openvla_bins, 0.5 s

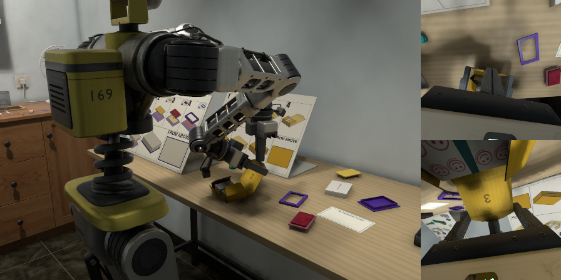R 136 80 1112, 80 38 47, -40 -24 88, 95. L 153 53 1113, 1 96 27, 40 25 -88, 1. Base. Camera 461, -1 -96 -27

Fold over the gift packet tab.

128 128 128 128 128 128 215 128 128 128 128 128 128 12 128 128 128
